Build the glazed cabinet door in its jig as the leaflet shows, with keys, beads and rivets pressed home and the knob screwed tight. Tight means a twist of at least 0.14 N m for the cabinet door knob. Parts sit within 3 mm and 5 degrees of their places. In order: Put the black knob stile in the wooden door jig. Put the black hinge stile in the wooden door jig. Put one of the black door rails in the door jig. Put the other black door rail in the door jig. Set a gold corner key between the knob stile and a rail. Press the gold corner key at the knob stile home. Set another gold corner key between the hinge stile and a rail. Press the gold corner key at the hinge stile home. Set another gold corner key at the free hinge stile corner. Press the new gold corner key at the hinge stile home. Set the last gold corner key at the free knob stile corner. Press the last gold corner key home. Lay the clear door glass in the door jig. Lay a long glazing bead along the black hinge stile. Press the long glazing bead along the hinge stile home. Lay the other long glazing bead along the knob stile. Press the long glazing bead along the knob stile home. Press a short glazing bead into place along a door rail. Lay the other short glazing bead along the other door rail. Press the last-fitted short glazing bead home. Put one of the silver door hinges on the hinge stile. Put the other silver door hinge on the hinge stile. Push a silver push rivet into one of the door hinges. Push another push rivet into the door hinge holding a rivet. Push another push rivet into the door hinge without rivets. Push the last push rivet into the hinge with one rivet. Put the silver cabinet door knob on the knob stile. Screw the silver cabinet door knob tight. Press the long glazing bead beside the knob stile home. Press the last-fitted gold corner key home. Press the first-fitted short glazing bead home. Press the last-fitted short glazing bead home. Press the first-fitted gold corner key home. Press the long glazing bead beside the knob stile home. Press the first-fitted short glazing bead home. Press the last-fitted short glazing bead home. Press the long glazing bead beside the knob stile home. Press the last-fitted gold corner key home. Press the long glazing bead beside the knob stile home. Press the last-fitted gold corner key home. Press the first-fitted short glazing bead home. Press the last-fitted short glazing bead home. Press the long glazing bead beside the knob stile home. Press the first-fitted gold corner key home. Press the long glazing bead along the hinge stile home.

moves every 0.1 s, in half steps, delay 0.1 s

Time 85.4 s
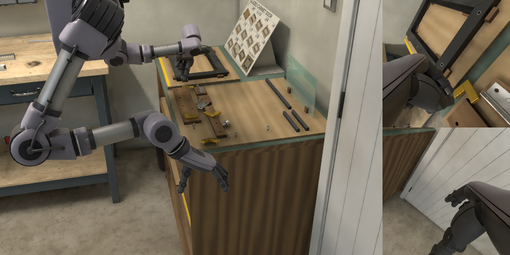C530 R499686493500600490598502522096t515488623i526605624m505606625r484606622l460602603e396636478 L485694698476594477505477403001t515462625i521445626m505446626r489460565l473462559e420646657

Lt501488496i499506498m500505497r500500499l500500498
L500490500t501495498i500500499m500499499l500500499
L500474500t500514501i501487501m500484502
L501468502t500529501i502476501m500475501r500500501l500500501
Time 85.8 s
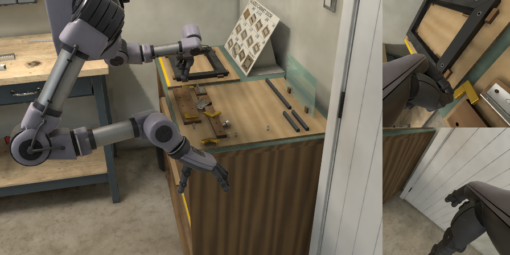C530 R499686493501600490598502522096t515488623i526605624m505606625r484606622l460602603e396636478 L485693698476594477505478403000t515457624i521447625m505449624r489460565l473463558e420646657

L500474500t500532500i502475500m500474500
L500482500t500521499i502481499m500481499l500500501
Lt500509500
Lt500503500
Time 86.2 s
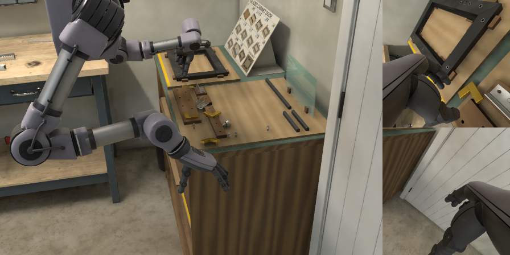C530 R499686493501600490598502522096t515488623i526605624m505606625r484606622l460602603e396636478 L485688698477595477505478403053t515488624i523420626m505420625r489460566l473463559e420645659

hold
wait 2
B500502500
B500512500
B501527501
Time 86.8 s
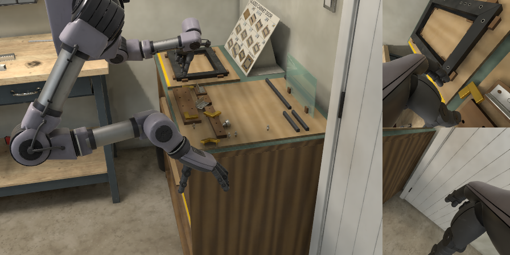C530 R499686493501600490598502522096t515488623i526605624m505606625r484606622l460602603e396636478 L485688698477594477505478403060t515491624i524416625m505416625r489460566l473463559e420645660

B501543501
B502552501
B502553501
B501546502
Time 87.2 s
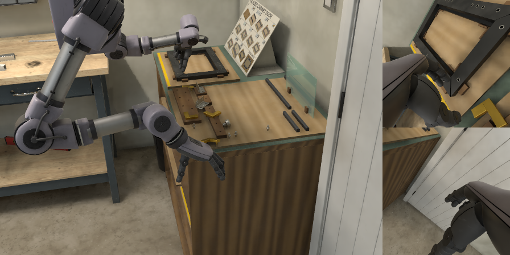C530 R497686509501600490597502522096t515488623i526605624m505606625r484606622l460602603e394636493 L483687713477594477505478403060t515491624i524416625m505416625r489460566l473463559e417645674

B501533501
B500516500
hold
hold
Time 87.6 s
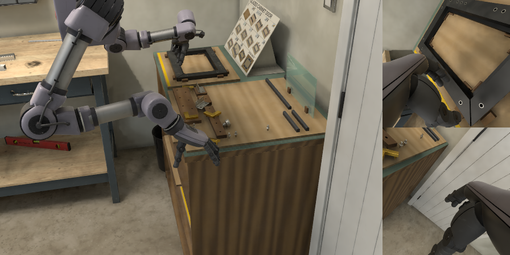C530 R495686524501600490597502523096t515488623i526605624m505606625r484606622l460602603e392636508 L480687729477594477506478403060t515491624i524416625m505416625r489460566l473463559e415645689

hold
hold
hold
hold
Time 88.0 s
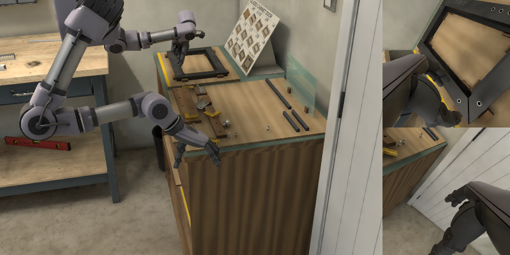C530 R495686523501600490597502523096t515488623i526605624m505606625r484606622l460602603e392636507 L480687727477594477506478403060t515491624i524416625m505416625r489460566l473463559e415645688

L505500488499512494500
L510500479499526489500
L513502471497534486500
L514504469497536484500
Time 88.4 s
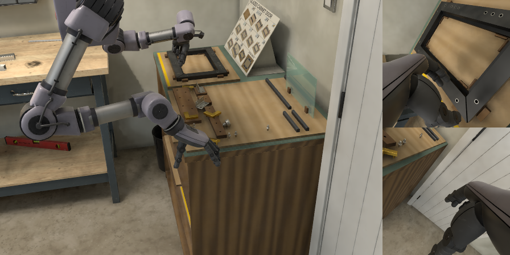C530 R495686523501600490597502523096t515488623i526605624m505606625r484606622l460602603e392636507 L481687726478595479496477403060t515491624i524416625m505416625r489460566l473463559e412645688

L515502471497536484500
L514502469496536482500
L514502469494536483500
L513502471493536486500
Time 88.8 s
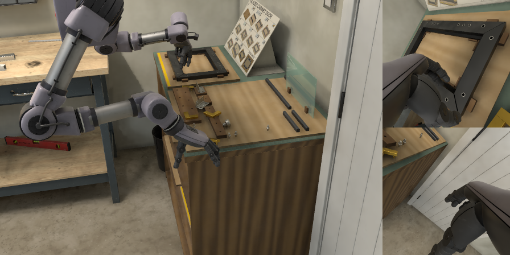C530 R495686523501600490597502523096t515488623i526605624m505606625r484606622l460602603e392636507 L484688719484597481469477408060t515491624i524416625m505416625r489460566l473463559e404645687

L514504473493538486500
L514504473492536484500
L511504472490536485500
L509504473490536485500
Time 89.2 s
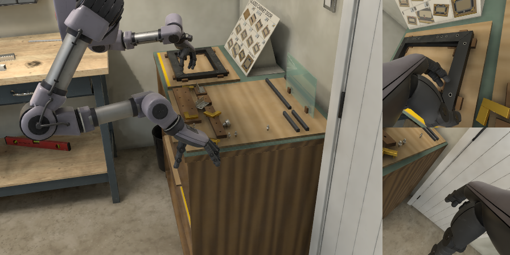C530 R495686523501600490597502523096t515488623i526605624m505606625r484606622l460602603e392636507 L487689714488597481447477418060t515491624i524416625m505416625r489460566l473463559e398642688

L510506475490538485500
L508506476491536487500
L507508479489536487500
L506508479489536487500
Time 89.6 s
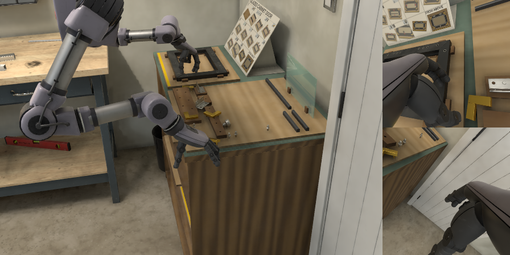C530 R495686523501600490597502523096t515488623i526605624m505606625r484606622l460602603e392636507 L490690708493597477423480439060t515491624i524416625m505416625r489460566l473463559e392638693

L503510483489536487500
L498512483489538487500
L496514487488538486500
L495516489490536485500
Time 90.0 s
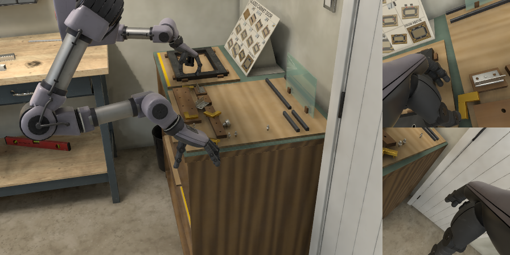C530 R495686523501600490597502523096t515488623i526605624m505606625r484606622l460602603e392636507 L490692704494596472409483463060t515491624i524416625m505416625r489460566l473463559e389632698

L491518491490536485500
L490520494489534487500
L492522497491526491500
L495524498495516494500
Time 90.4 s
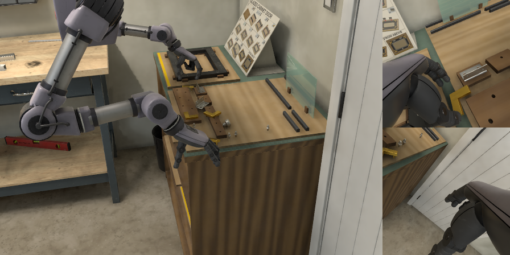C530 R495686523501600490597502523096t515488623i526605624m505606625r484606622l460602603e392636507 L489695701496594467401492489060t515491624i524416625m505416625r489460566l473463559e388627704

L496518497
hold
hold
hold
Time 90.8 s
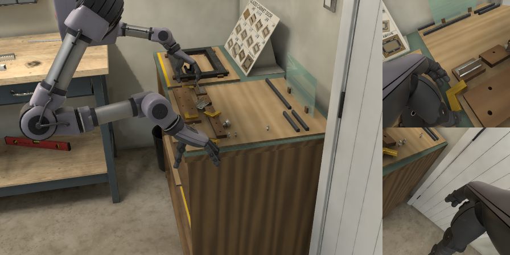C530 R495686523501600490597502523096t515488623i526605624m505606625r484606622l460602603e392636507 L488699701496594465400494496060t515491624i524416625m505416625r489460566l473463559e389628703

hold
hold
hold
L499500498
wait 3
L502514495
L502526490499500498500t500497500i500502500m500502500
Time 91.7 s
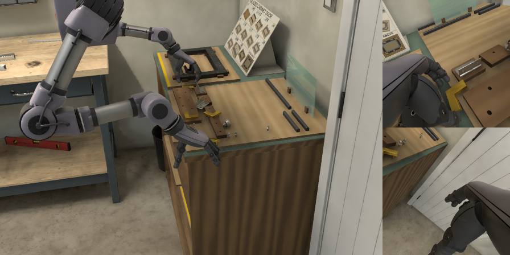C530 R495686523501600490597502523096t515488623i526605624m505606625r484606622l460602603e392636507 L488699701496594465400494496060t515491624i524416625m505416625r489460566l473463559e389628703

L501528488t500493500i500505500m500505500
L499518494
L499510498t500495500i500505500m500505500
Lt500501500i500505500m500505500
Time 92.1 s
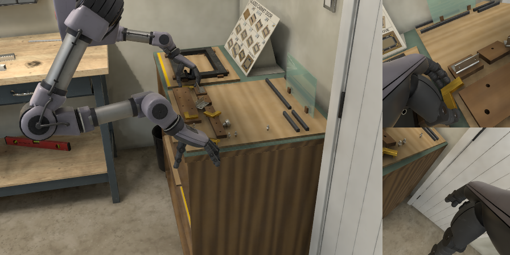C530 R495686523501600490597502523096t515488623i526605624m505606625r484606622l460602603e392636507 L488703699497593464400495496051t515486624i524420625m505420625r489460566l473463559e390632699

Lm500505500
Li500505500m500505500
Li500505500m500499500
Li500505500
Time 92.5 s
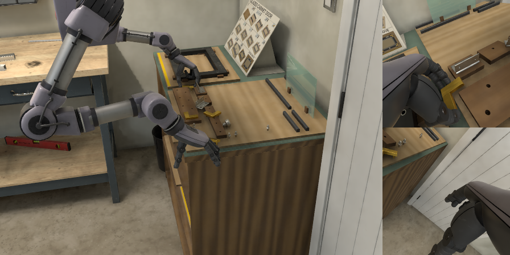C530 R495686523501600490597502523096t515488623i526605624m505606625r484606622l460602603e392636507 L488704699497593464400495496049t515487624i523423625m505424625r489460566l473463559e390632699

Li500505500
Li499506500
Lt500493500i500503500m500503500
L496504500501500502500t501484498i499507498m500507498r500500498l500500498
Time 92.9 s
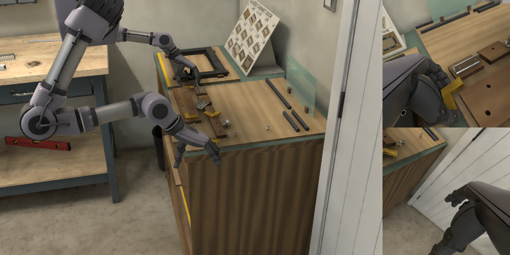C530 R495686523501600490597502523096t515488623i526605624m505606625r484606622l460602603e392636507 L488703699497593464400496496049t515488624i523425626m505423625r489460566l473463559e390632699

Lt501476496i499511497m500511497r500500497
L497504499t502477495i499513497r500500497l500500497
Lt502477495i499514497m500511497r500500497
Lt502477496i499514498r500500497l500500498
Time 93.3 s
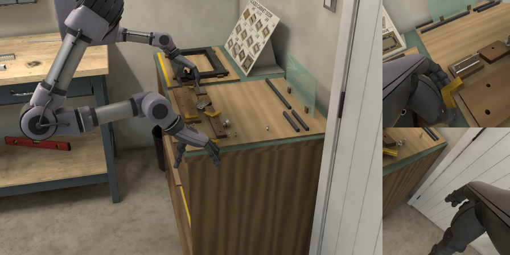C530 R495686523501600490597502523096t515488623i526605624m505606625r484606622l460602603e392636507 L488704699497594465400495496045t515484624i523425625m505425625r489460563l473463557e390632699

Lr500500497l500500498
L497498499r500499497l500500498
L497480499
L499456503501498502500i499513497r500499498l500499498
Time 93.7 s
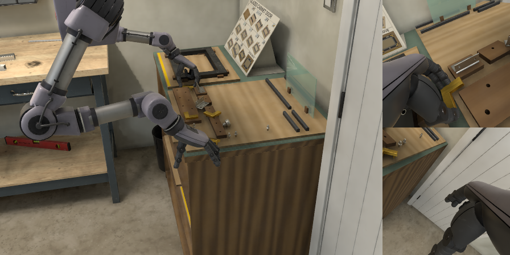C530 R495686523501600490597502523096t515488623i526605624m505606625r484606622l460602603e392636507 L488703699497594465400495496045t515485624i523426626m505425625r488459559l473463554e390632699

L504440522503490501500
L510440544504480503500r500499498l500499498
L515454562504472505500
L517466572505466506500
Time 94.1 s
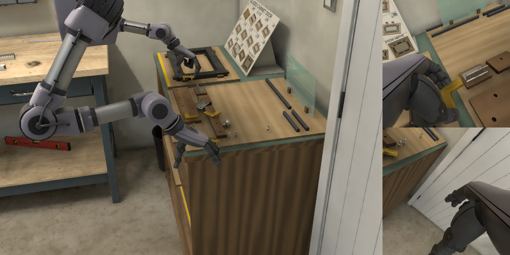C530 R495686523501600490597502523096t515488623i526605624m505606625r484606622l460602603e392636507 L489692705499594467401494486045t515485624i523426625m505425625r488458557l473461552e388623707

L517474576505462506500t503476495r500499499l500499499
L516476579505462506500
L514478578505462506500
L512480579508462507500
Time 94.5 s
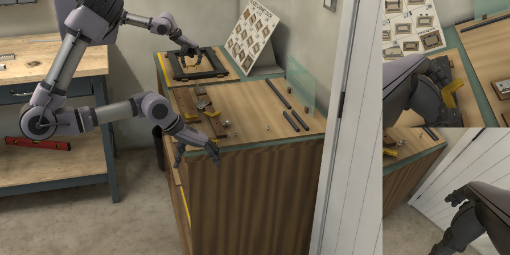C530 R495686523501600490597502523096t515488623i526605624m505606625r484606622l460602603e392636507 L493686720503595470408490461045t515485624i523426625m505425625r488457555l472461551e390616714

L507480579508462507500
L505482578505464506500
L500486578505464506500
L498488577505462506500
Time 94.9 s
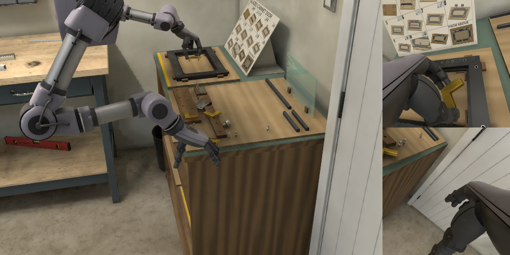C530 R495686523501600490597502523096t515488623i526605624m505606625r484606622l460602603e392636507 L494683735505596474420488441045t515485624i523426625m505425625r488457555l472460551e393613717

L492490575505462506500
L487492578507462505500
L482496578508462507500
L476500574508462507500
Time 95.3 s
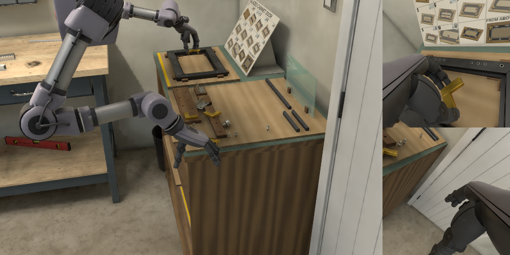C530 R495686523501600490597502523096t515488623i526605624m505606625r484606622l460602603e392636507 L492681753507598480443488419045t515485624i523426625m505425625r488457555l472460551e397613718

L473504571507464505500
L466508572508464507500
L460510573508462507500
L457512570508464507500
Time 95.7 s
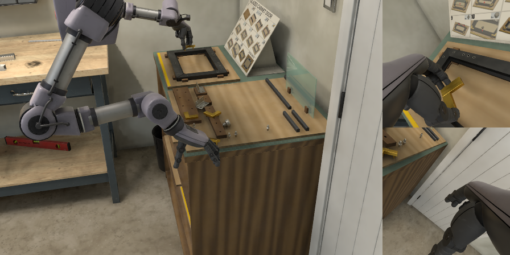C530 R495686523501600490597502523096t515488623i526605624m505606625r484606622l460602603e392636507 L486682769507599486467489406045t515485624i523426625m505425625r488457555l472460551e400615718

L452514570508464507500
L449516569509464509500
L447518568511464508500
L446522567511464508500
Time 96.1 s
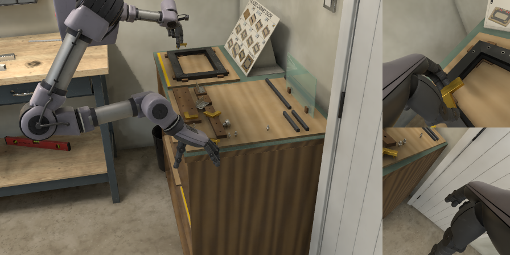C530 R495686523501600490597502523096t515488623i526605624m505606625r484606622l460602603e391636507 L476684783504600493492493401045t515485624i523426625m505425625r488457555l472460551e404618717

L451530560508468507500
L461534548505474506500
L474536528504484505500
L489530510504494503500
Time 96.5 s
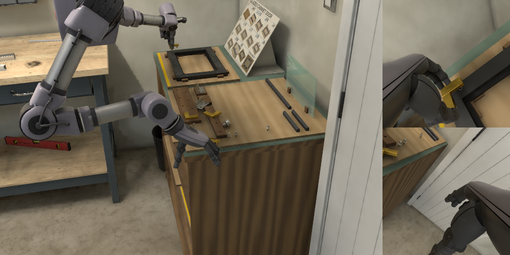C530 R495686523501600490597502523096t515488623i526605624m505606625r484606622l460602603e391636507 L467690794501600498512497401045t515485624i523426625m505425625r488457555l472460551e411623714

L498520501
hold
hold
hold
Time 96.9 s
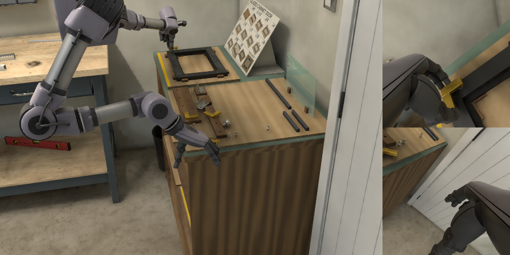C530 R495686523501600490597502523096t515488623i526605624m505606625r484606622l460602603e391636507 L466694796500600499515499401045t515485624i523426625m505425625r488457555l472460551e415626712

L497502499503498501500
L493502499503496501500
L495504498
L498506501
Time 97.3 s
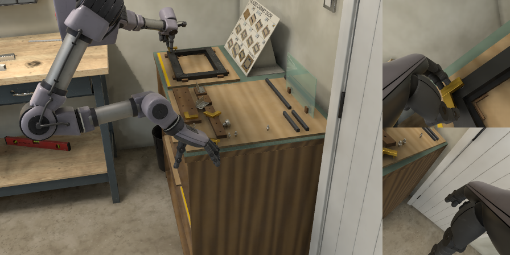C530 R495686523501600490597502523096t515488623i526605624m505606625r484606622l460602603e392636507 L465694795500600500516500401045t515485624i523426625m505425625r488457555l472460551e415626711

L500508500
L500508500
L500510500
L500510500
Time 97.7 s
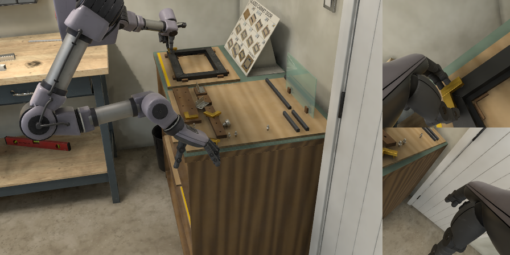C530 R495686523501600490597502523096t515488623i526605624m505606625r484606622l460602603e392636507 L465695796500600500516500401045t515485624i523426625m505425625r488457555l472460551e415627711

L499508498
hold
hold
L500500500
hold
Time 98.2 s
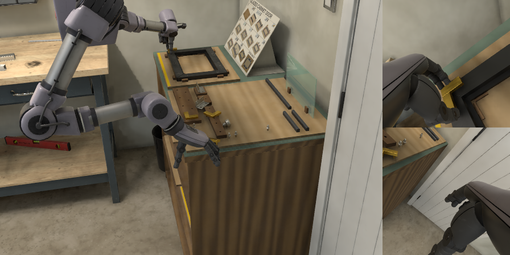C530 R495686523501600490597502523096t515488623i526605624m505606625r484606622l460602603e392636507 L465696796500600500516500401045t515485624i523426625m505425625r488457555l472460551e416627711

hold
hold
L500500500
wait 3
Lt502483498i499509499m500507499l500499500
L500502500t500495500i500503500m500502500l500499500
L501504497t500501500i500499500m500499500l500501500
Ll500501500
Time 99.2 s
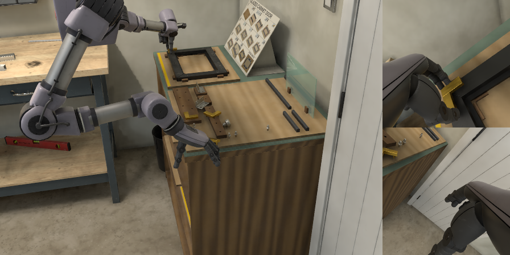C530 R495686523501600490597502523096t515488623i526605624m505606625r484606622l460602603e392636507 L465696796500600500516500401046t515486624i523425625m505425625r488457555l472460551e416627711

Li500499500
Lt500501500m500499500
Lt500503500i500497500m500497500
Lt500506500i501492500m500492500r500501503l500501503
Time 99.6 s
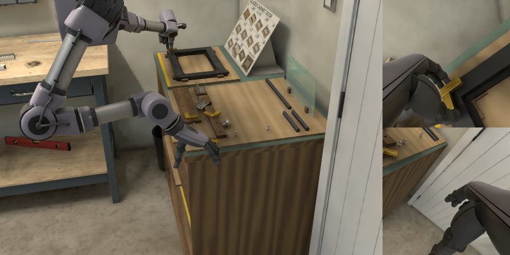C530 R495686523501600490597502523096t515488623i526605624m505606625r484606622l460602603e392636507 L465696795500600500516500401050t515487624i523423625m505422625r488457555l472461551e416627710

Lt500504500i501492500r500501505l500501504
Li500496500m500496500r500501505l500501505
Lr500501505l500501505
Lt500499500r500501505
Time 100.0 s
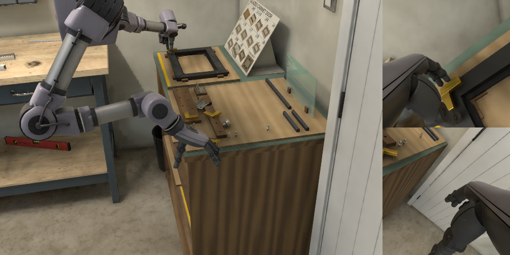C530 R495686523501600490597502523096t515488623i526605624m505606625r484606622l460602603e392636507 L465697795500600500516500401061t515492624i524415626m505415625r488458561l473462556e416627710

L500496500r500501504l500500503
L498486501r500501503
L498478501t500498500i500502500m500502500
L498478501t500494500i500505500m500506500
